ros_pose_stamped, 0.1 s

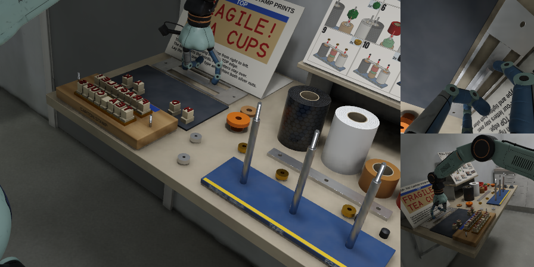R 630 19 24, 0 1 -100, 100 2 0, 84, tips 0 27 99, 53 31 147, -53 31 147. Base. Camera -232 -695 589, 66 50 -56, 66 -74 11
pose: {position: {x: 0.6304, y: 0.0188, z: 0.0243}, orientation: {x: -0.699, y: -0.715, z: -0.001, w: 0.003}}
gripper: {position: 0.0839}
thumb: {thumb_x: 0.0000, thumb_y: 0.0271, thumb_z: 0.0985}
index: {index_x: 0.0534, index_y: 0.0308, index_z: 0.1466}
middle: {middle_x: -0.0529, middle_y: 0.0307, middle_z: 0.1468}
base: {forward: 0.0000, left: 0.0000, turn_left: 0.000}

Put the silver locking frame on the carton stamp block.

pose: {position: {x: 0.6306, y: 0.0190, z: 0.0218}, orientation: {x: -0.699, y: -0.715, z: -0.002, w: 0.002}}
gripper: {position: 0.0842}
thumb: {thumb_x: 0.0000, thumb_y: 0.0269, thumb_z: 0.0985}
index: {index_x: 0.0537, index_y: 0.0309, index_z: 0.1466}
middle: {middle_x: -0.0535, middle_y: 0.0309, middle_z: 0.1465}
